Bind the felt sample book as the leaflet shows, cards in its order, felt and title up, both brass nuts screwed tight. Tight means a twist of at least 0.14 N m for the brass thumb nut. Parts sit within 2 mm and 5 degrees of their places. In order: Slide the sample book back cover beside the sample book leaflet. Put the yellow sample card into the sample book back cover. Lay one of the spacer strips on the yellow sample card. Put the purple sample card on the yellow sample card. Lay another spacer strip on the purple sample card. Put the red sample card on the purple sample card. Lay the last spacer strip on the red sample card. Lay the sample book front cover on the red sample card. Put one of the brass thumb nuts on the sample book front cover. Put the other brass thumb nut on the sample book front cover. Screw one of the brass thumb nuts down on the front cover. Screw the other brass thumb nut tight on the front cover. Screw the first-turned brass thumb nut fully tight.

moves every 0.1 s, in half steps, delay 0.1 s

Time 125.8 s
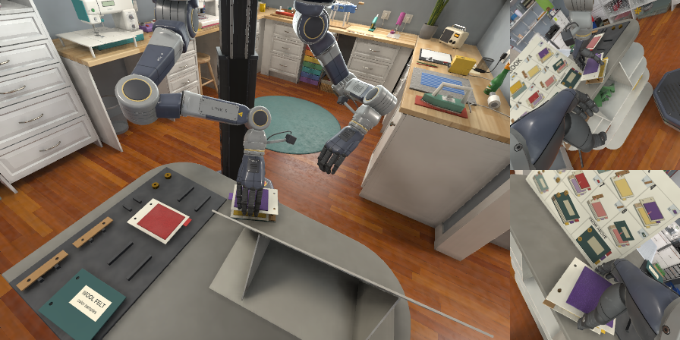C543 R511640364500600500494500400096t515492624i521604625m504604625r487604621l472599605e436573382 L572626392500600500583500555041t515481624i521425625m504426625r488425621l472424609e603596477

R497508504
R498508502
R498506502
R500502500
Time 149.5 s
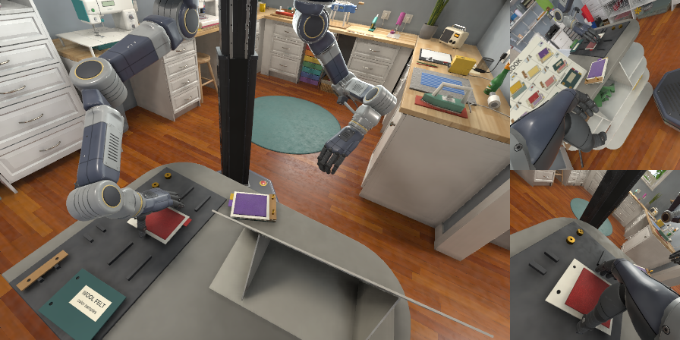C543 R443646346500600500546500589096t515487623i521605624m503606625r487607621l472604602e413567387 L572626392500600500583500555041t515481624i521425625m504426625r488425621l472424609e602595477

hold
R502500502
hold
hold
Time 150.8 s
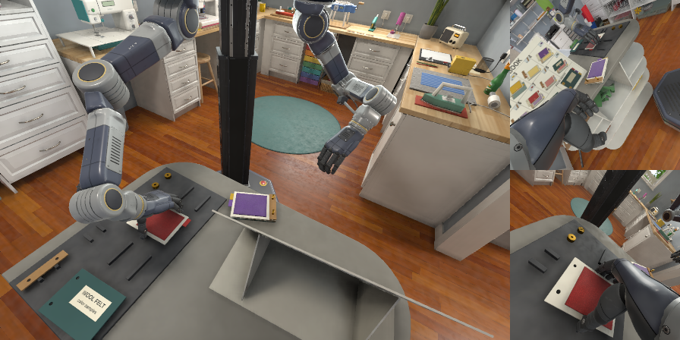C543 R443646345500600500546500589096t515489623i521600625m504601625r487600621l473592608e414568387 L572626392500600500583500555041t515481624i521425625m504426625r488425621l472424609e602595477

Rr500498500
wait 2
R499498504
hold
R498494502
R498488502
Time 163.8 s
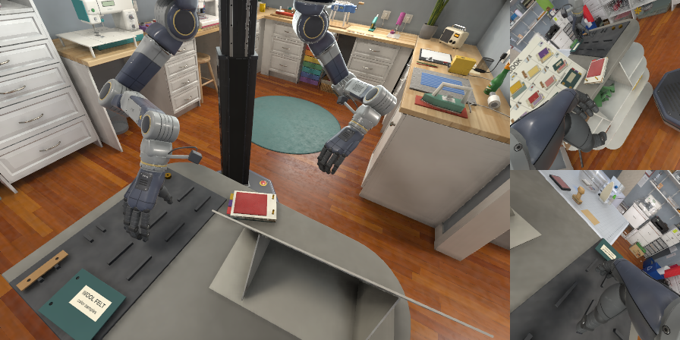C543 R444633337500600501469501405096t515488623i521606624m504606625r487607622l472602603e401594421 L572626392500600500583500555041t515481624i521425625m504426625r488425621l472424609e602596477

R403500455498510502500e480480500
R401502455498512502500e482480497
R403502455498512500500e485480491
R405502456498512500500e489478484
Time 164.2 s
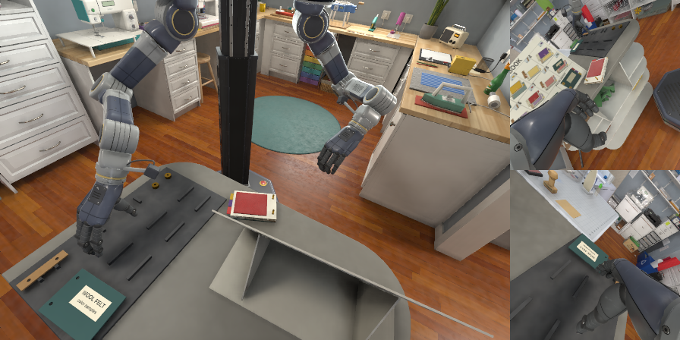C543 R419634325501600501460501408096t515488623i521606624m504606625r487607622l472602603e396588421 L572626392500600500583500555041t515481624i521425625m504426625r488425621l472424609e602596477

R405500454498512502500e490476478
R405498452498510502500e493474472
R405500454500510500500e498472467
R405502454500512500500e503470462
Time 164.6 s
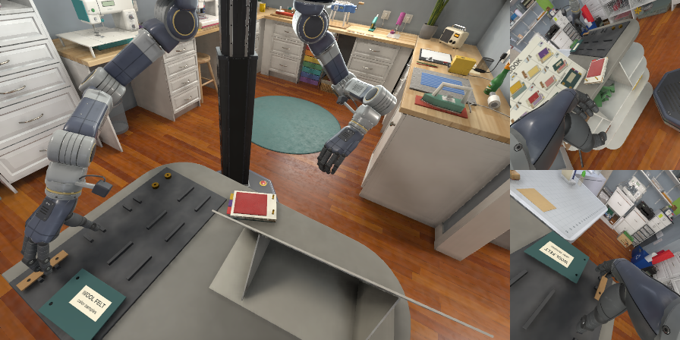C543 R398634314501600501453501412096t515488623i521606624m504606625r487607622l472602603e395582415 L572626392500600500583500555041t515481624i521425625m504426625r488425621l472424609e602596477

R422510463498510502500e506478467
R453522479
R479524494498502502500
R494516501
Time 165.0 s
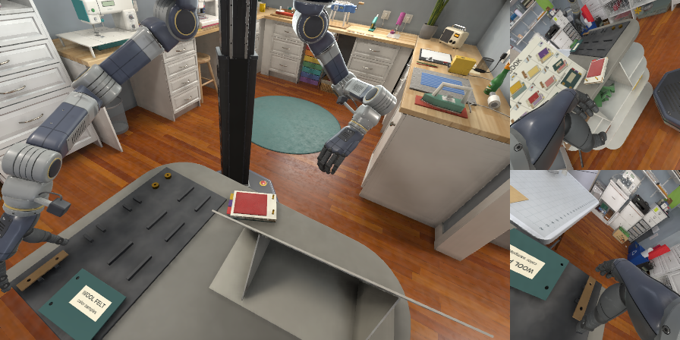C543 R387639309500600500449500414096t515488623i521606624m504606625r487607622l472602603e396580410 L572626392500600500583500555041t515481624i521425625m504426625r488425621l472424609e602596477

R499506504
R501504504
R500502502
hold
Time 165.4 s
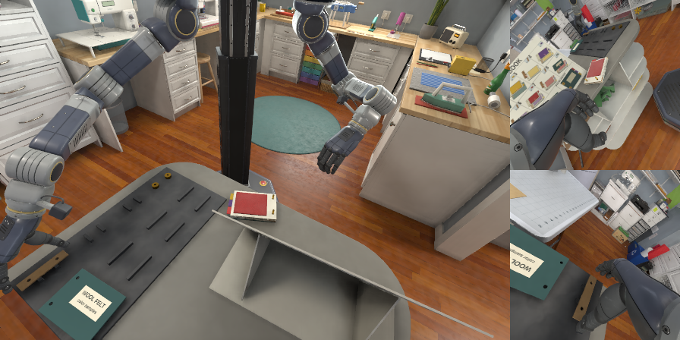C543 R386640309500600500448500414096t515488623i521606624m504606625r487607622l472602603e396581410 L572626392500600500583500555041t515481624i521425625m504426625r488425621l472424609e602596477

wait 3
R502498502
R504498503
hold
hold
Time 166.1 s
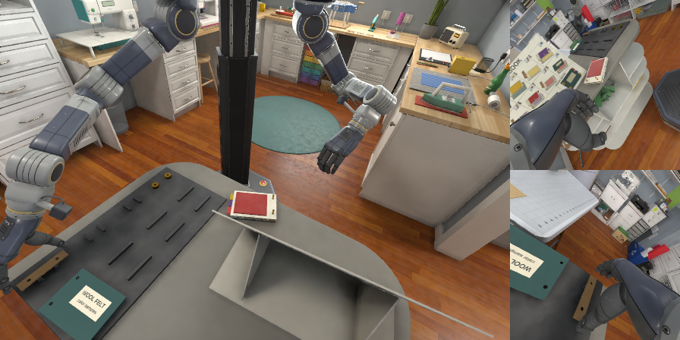C543 R387640309500600500448500414096t515488623i521606624m504606625r487607622l472602603e396581410 L572626392500600500583500555041t515481624i521425625m504426625r488425621l472424609e602596477

hold
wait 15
R502508502
R502518502
R502522502
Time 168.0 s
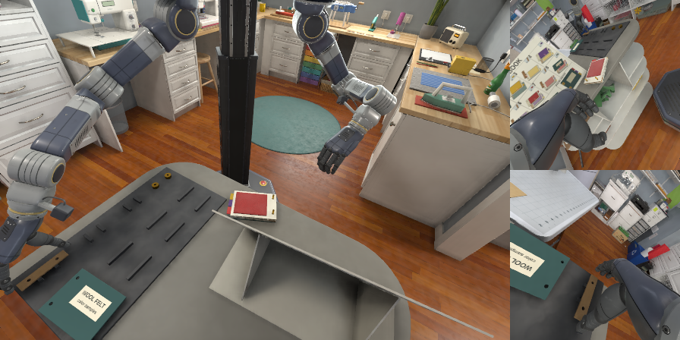C543 R387641309500600500448500414096t515488623i521606624m504606625r487607622l472602603e397581410 L572626392500600500583500555041t515481624i521425625m504426625r488425621l472424609e602596477

R500518502
R500514502
R500510502
hold
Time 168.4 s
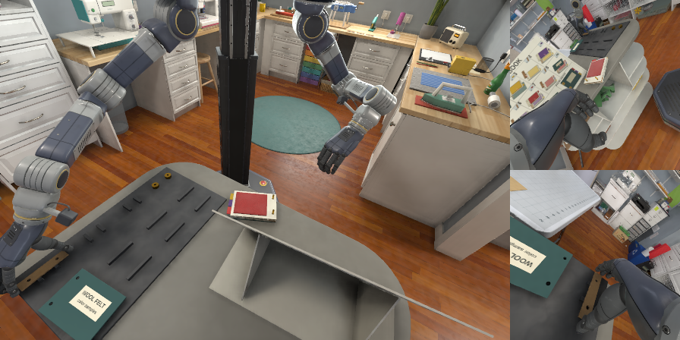C543 R387645309500600500448500414096t515488623i521606624m504606625r487607622l472602603e398582410 L572626392500600500583500555041t515481624i521425625m504426625r488425621l472424609e602596477

hold
hold
Rt500510502i500490502m500494501r500495500l500496502
Ri500489502m500494501
Rt500507501i500493501m500495500r500495500l500495502
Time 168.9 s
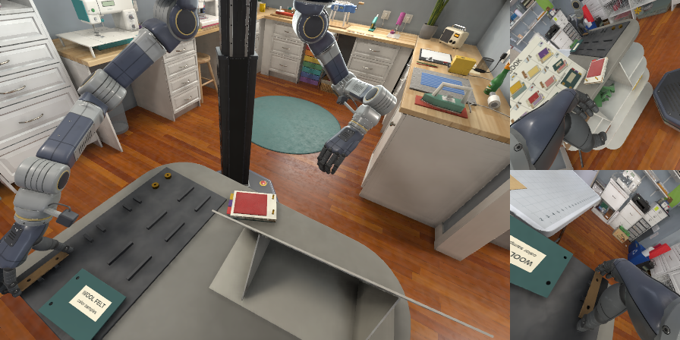C543 R387646309500600500448500414096t515490623i521602624m504603626r487603622l473598606e398583410 L572626392500600500583500555041t515481624i521425625m504426625r488425621l472424609e602596477

Rt500506502m500501500r500493500l499499500
Rt501512503i499495502m500501500
Ri499494502
Rm500498500
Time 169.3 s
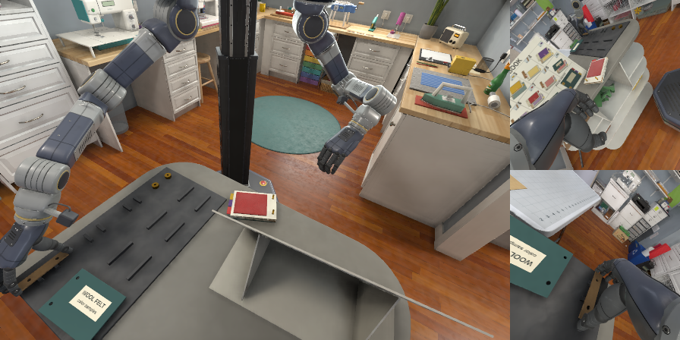C543 R387646309500600500448500414096t515492624i521603624m504604626r487596622l473593608e398583410 L572626392500600500583500555041t515481624i521425625m504426625r488425621l472424609e602596477

Rt500509502i500491502
Rm500497500
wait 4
R500494502
R500488502
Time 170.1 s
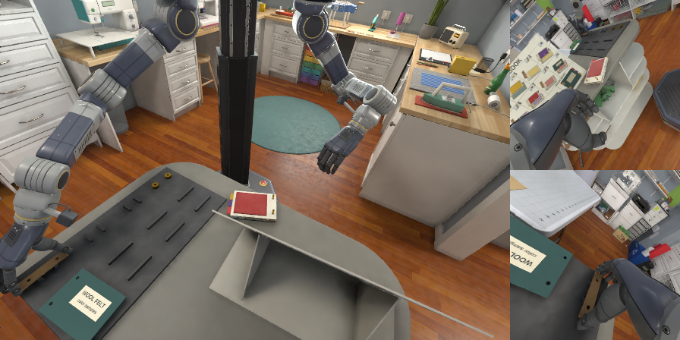C543 R387646309500600500448500414096t515491624i521602625m504603625r487596622l473593608e398583410 L572626392500600500583500555041t515481624i521425625m504426625r488425621l472424609e602596477

R500480502
R500474502
R500472500
R500476500
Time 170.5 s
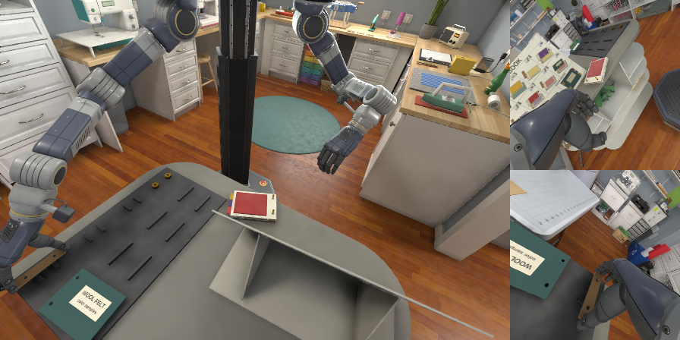C543 R386641309500600500448500414096t515491624i521602625m504603625r487596622l473593608e397581410 L572626392500600500583500555041t515481624i521425625m504426625r488425621l472424609e602596477

R502486500
hold
hold
R514496511
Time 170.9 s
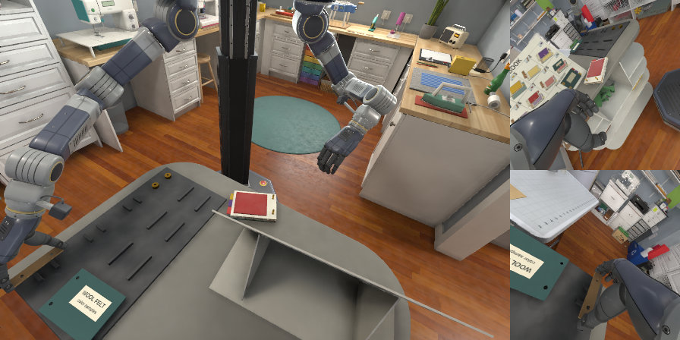C543 R387639309500600500448500414096t515491624i521602625m504603625r487596622l473594608e397581410 L572626392500600500583500555041t515481624i521425625m504426625r488425621l472424609e602596477

R533494520500496500500e493506515
R561494534500494500500e493514525
R584494542500492500500e498522530
R595492546500490498500e502526531
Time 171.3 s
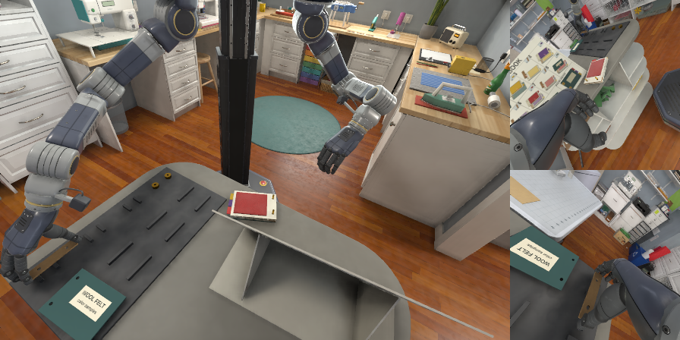C543 R399638315500600499452499412096t515491624i521602625m504603625r487596622l473594607e396584416 L572626392500600500583500555041t515481624i521425625m504426625r488425621l472424609e602596477

R597488549500490498500e505526527
R597488555502490500500e508524524
R597488557502490500500e510524522
R597490555502490500500e513522515
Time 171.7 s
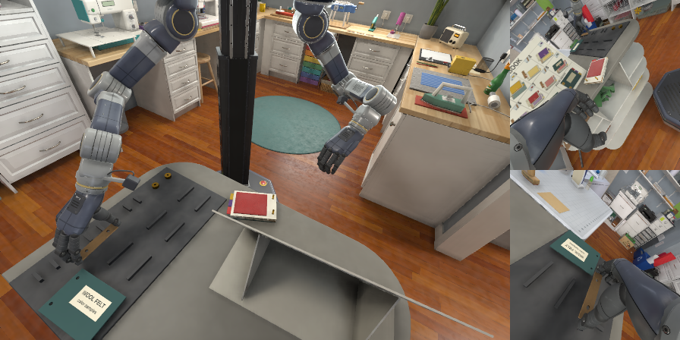C543 R417636325500600500458499409096t515491624i521602625m504603625r487596622l473594607e396589421 L572626392500600500583500555041t515481624i521425625m504426625r488425621l472424609e602596477

R598494553502490498500e517522507
R600496551500490498500e520520504
R600498551500490500500e523520498
R598498551502490500500e526518493
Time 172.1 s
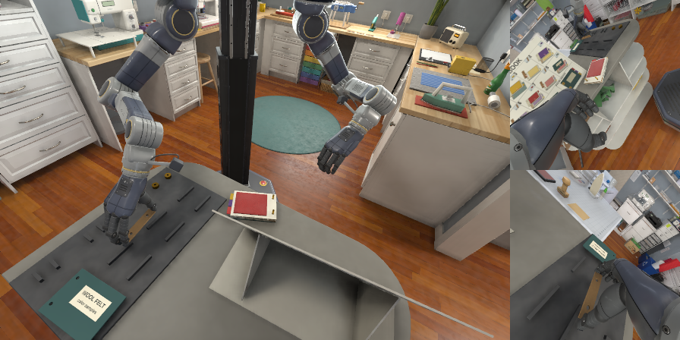C543 R441635337500600499465499406096t515491624i521602625m504603625r487596622l473594607e401595424 L572626392500600500583500555041t515481624i521425625m504426625r488425621l472424609e602596477

R598496551502488500500e529518487
R599496549500488500500i500493502e530516483
R599496549500490498500e535516476
R599496545500490498500e540512469
